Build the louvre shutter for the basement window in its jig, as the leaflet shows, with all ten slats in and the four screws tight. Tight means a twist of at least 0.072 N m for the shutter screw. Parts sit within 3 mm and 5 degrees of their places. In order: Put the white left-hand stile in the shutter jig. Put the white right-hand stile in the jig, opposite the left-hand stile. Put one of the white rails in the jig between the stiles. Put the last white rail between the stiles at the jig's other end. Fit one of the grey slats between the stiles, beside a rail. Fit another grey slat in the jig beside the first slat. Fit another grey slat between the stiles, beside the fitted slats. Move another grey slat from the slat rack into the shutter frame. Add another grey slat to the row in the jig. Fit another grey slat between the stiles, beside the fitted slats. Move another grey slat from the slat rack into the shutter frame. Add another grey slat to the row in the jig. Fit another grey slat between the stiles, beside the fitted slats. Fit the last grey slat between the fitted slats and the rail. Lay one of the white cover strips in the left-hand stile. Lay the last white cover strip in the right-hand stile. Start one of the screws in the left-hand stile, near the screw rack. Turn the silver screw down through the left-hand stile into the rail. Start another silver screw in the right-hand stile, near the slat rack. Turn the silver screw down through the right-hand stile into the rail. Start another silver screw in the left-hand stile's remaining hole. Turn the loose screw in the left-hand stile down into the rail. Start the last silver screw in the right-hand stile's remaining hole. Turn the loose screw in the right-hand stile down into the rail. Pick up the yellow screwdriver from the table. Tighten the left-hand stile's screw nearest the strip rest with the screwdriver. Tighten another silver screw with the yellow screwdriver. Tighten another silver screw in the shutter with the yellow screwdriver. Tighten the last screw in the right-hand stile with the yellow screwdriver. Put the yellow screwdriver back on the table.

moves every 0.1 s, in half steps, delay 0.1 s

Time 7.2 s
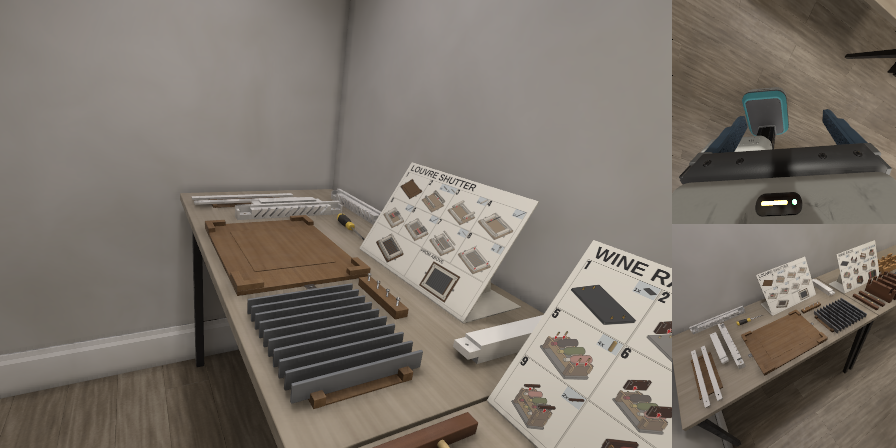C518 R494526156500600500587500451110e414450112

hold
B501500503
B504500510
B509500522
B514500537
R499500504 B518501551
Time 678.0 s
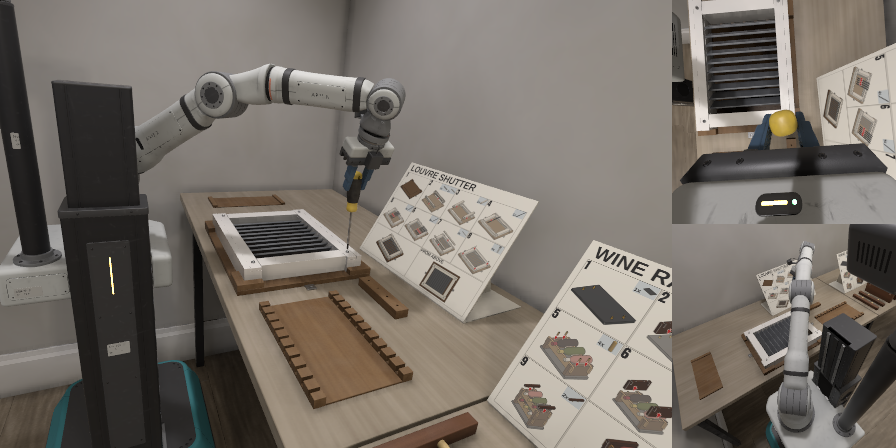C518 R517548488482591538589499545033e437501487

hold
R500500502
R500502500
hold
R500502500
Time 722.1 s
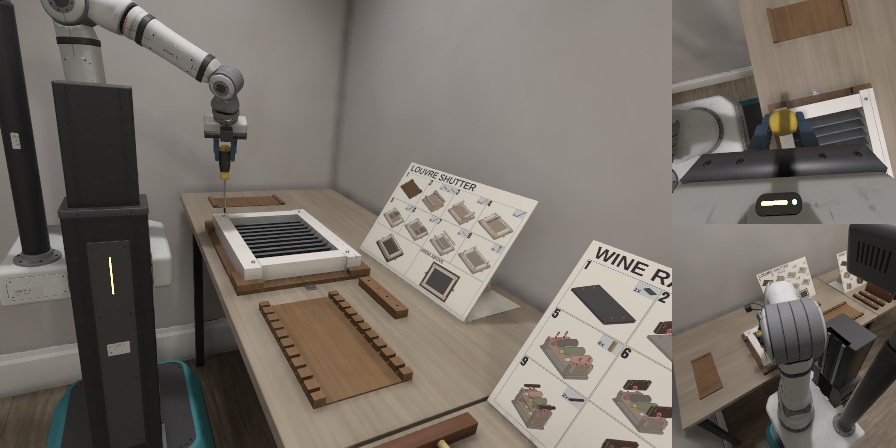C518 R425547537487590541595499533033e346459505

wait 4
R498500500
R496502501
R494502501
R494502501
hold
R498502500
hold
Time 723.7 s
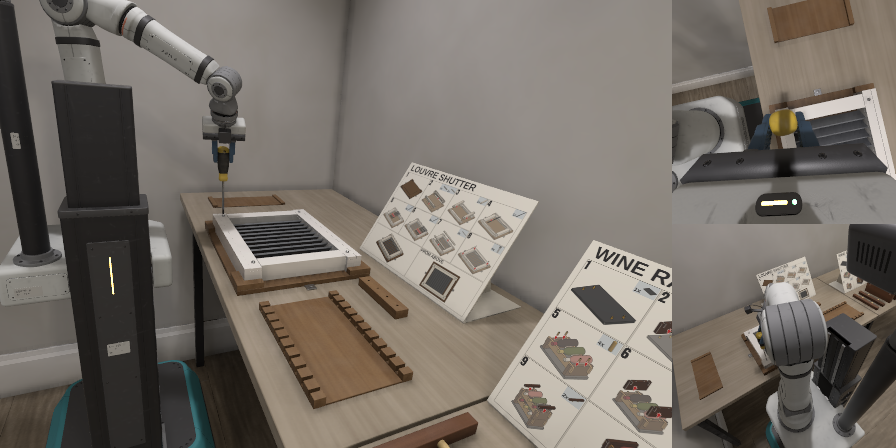C518 R424549537487590541595499533033e345459505

hold
R500502500
hold
R500502500
hold
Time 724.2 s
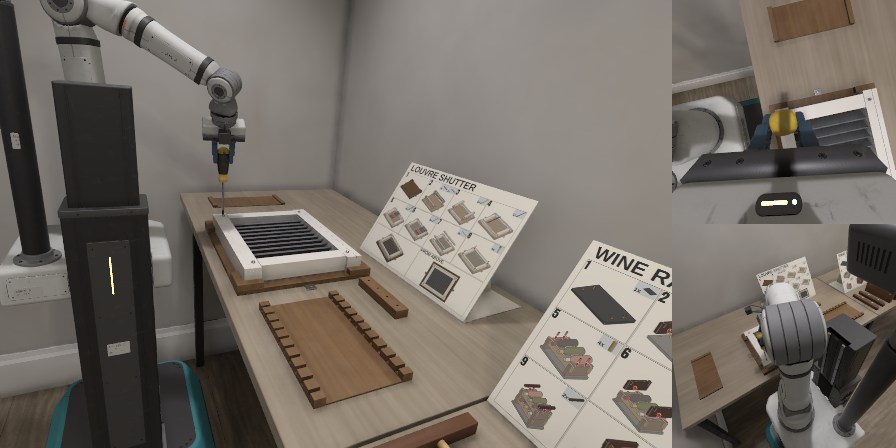C518 R424549537487590541595499533033e346459505

R500502500
R500502500
R500502500
R500502500
hold
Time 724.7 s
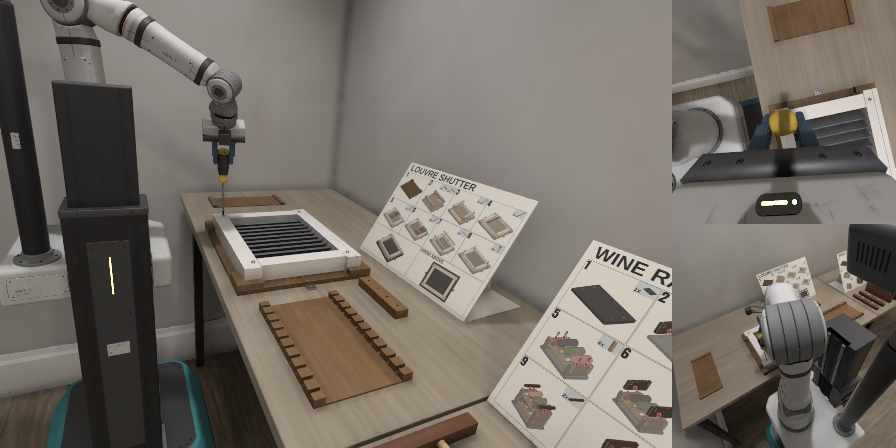C518 R424550537487590541595499533033e346459505

R500502500
hold
R500500500
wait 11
R500502500
R500504500
R500506500
hold
hold
R500506502500500500500
R500506502500504500500
R500506502500510500500
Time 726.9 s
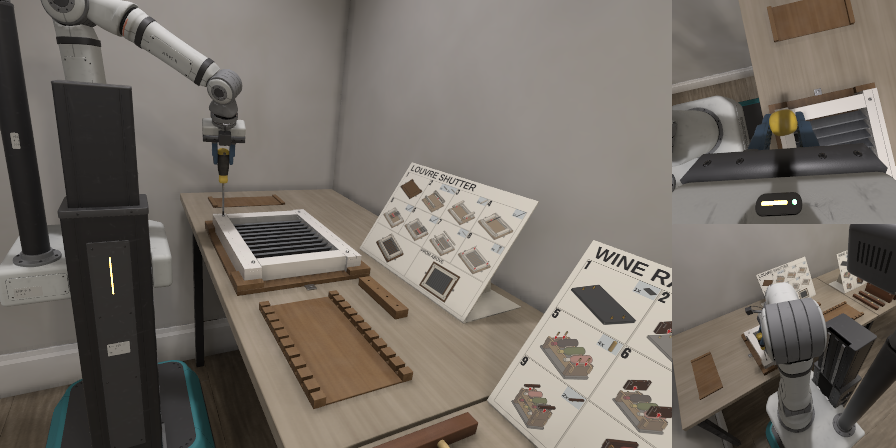C518 R424550537487590542595499533033e346459505

R500506502500514500500
R500506502500516500500
R500506502500516500500
R500506502500514500500
R500506502500514500500
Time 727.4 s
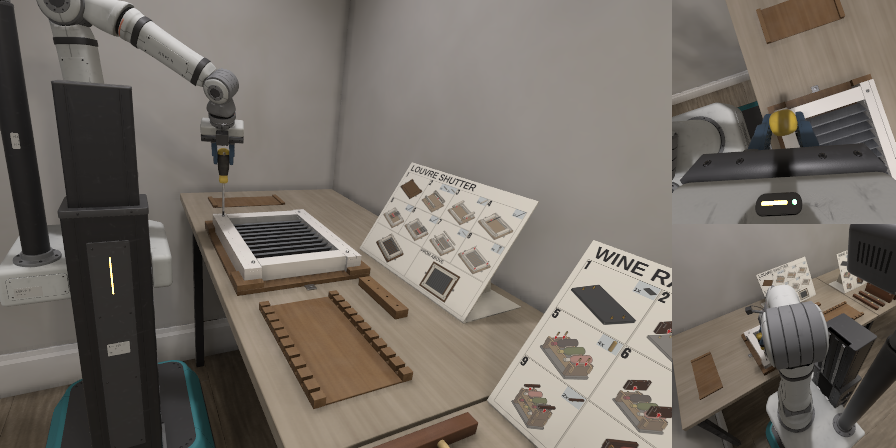C518 R424550537491590543597499523033e344459505

R500506502500514500500
R500506500500516500500
R500506500500516500500
R500506502500516500500
R500506502500514500500
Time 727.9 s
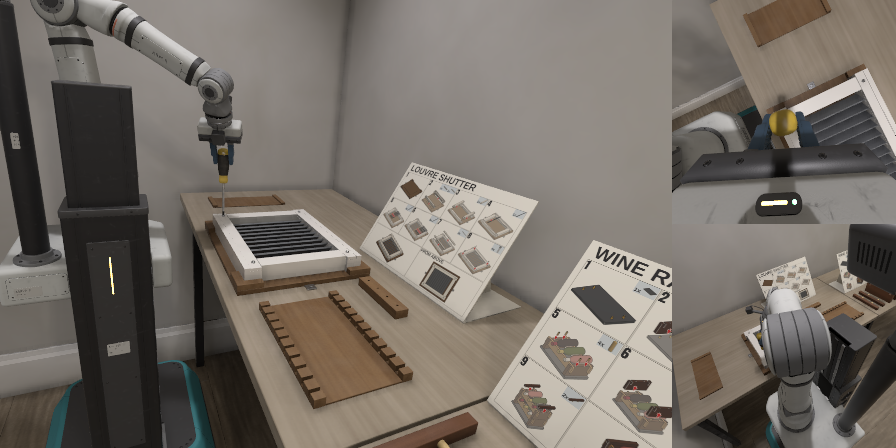C518 R424550537497590544600499509033e340460505

R500506502500514500500
R500506502500516500500
R500506502500516500500
R500506502500514500500
R500506502500514500500
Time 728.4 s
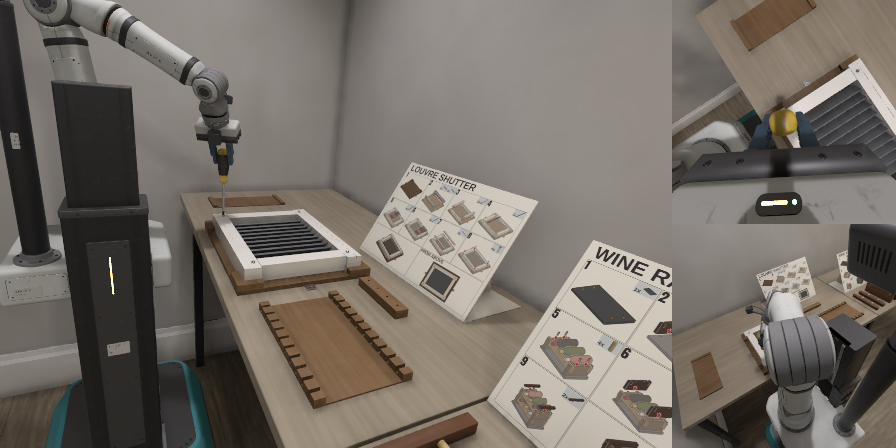C518 R424550537503590544600499496033e337461504

R500506500500516500500
R500506500500516500500
R500506502500514500500
R500506502500514500500
R500508502500516500500
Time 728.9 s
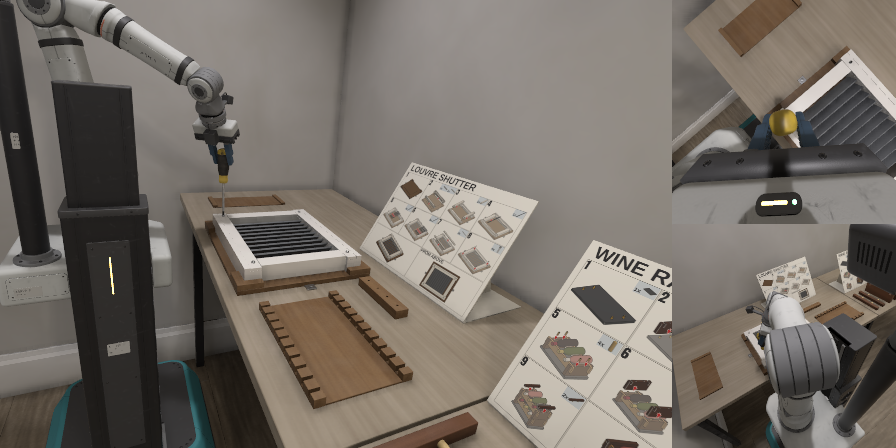C518 R424550537508590543599499483033e333461504

R500508500500516500500
R500506500500516500500
R502506502500516502500
R502506502500514502500
R500506502500514500500
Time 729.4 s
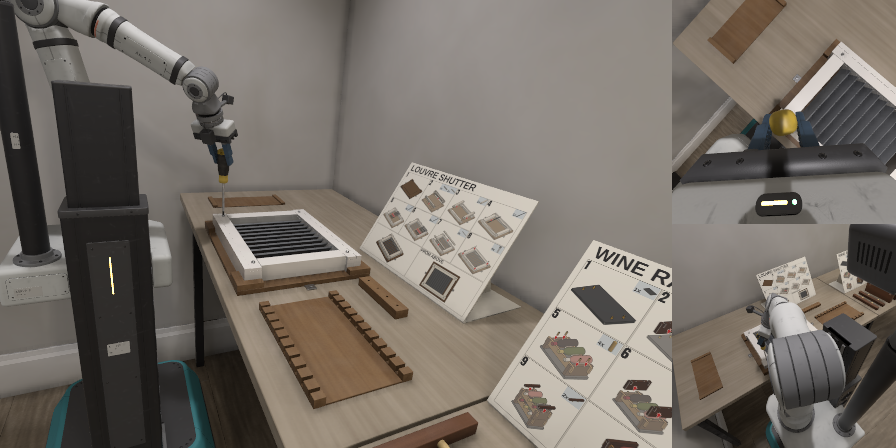C518 R425550537514590542595499470033e330462503

R500508502500516500500
R500506500500516500500
R500506500500514500500
R500506502500514500500
R500508502500516500500
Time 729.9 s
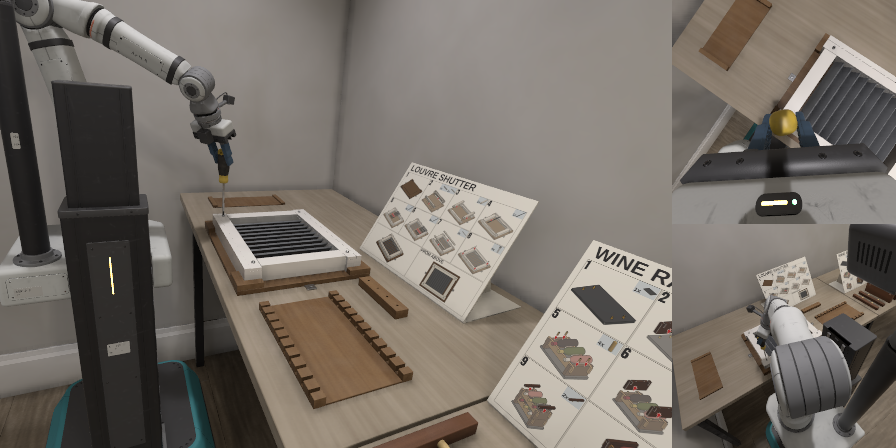C518 R425550536518590540591500459033e327463502

R500508500500516502500
R500506500500514502500
R500506502500514500500
R500506502500516500500
R500508500500516502500
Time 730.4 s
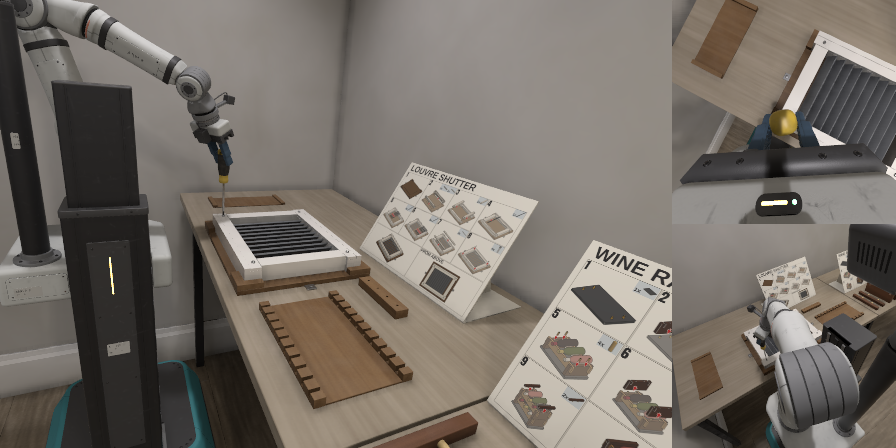C518 R425550536524590537585500447033e325464500

R500508500500516502500
R500506500500514502500
R500506502500514500500
R500508502500516502500
R500506500500516502500
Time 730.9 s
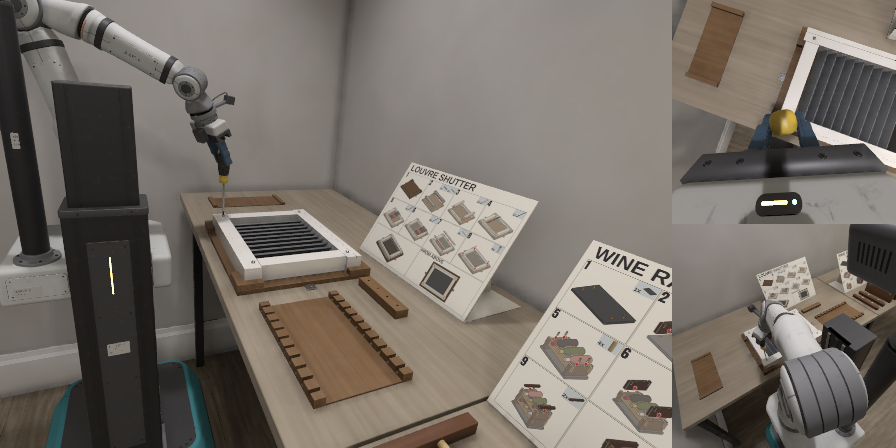C518 R425550536528590534577500436033e323465498

R500506500500516502500
R500508500500514500500
R500508500500514500500
R500508500500516502500
R500506502500516502500
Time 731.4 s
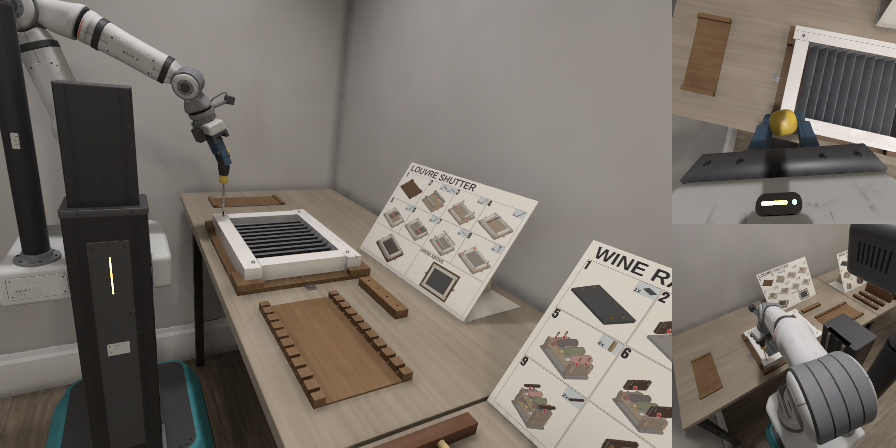C518 R425550536532590530568500427033e321466496

R500506502500514500500
R498508500500514500500
R500508500500516502500
R500508500500516502500
R500506500500514502500
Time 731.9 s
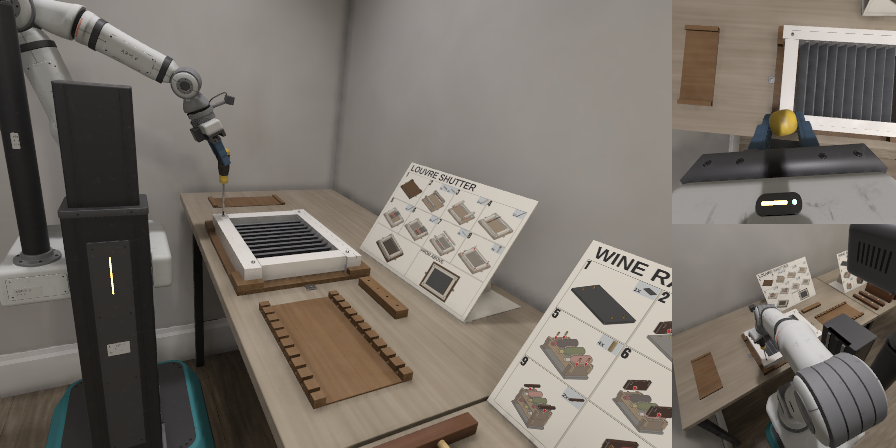C518 R425550536536590525558500418033e321466494

R500506500500510502500
hold
hold
hold
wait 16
R498508502500504500500
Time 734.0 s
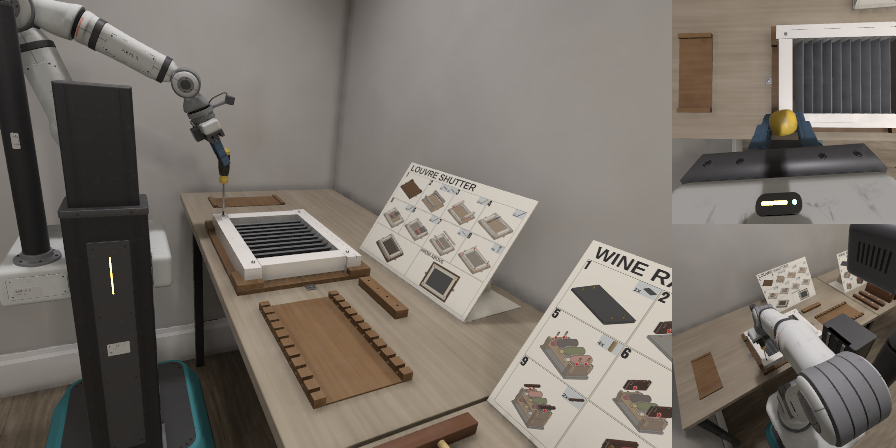C518 R425550536537590523552500415033e321466492

R498508502500510500500
R498506500500514502500
R500506500500516502500
R500508500500516502500
R500508500500514502500
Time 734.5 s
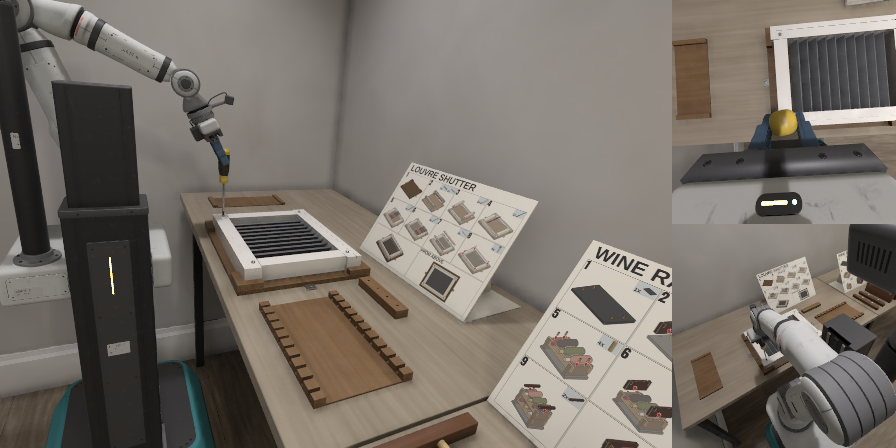C518 R425550536539590519545500410033e321467490

R500508500500514502500
R498506502500516502500
R498508500500516502500
R498508500500516502500
R498506500500516502500
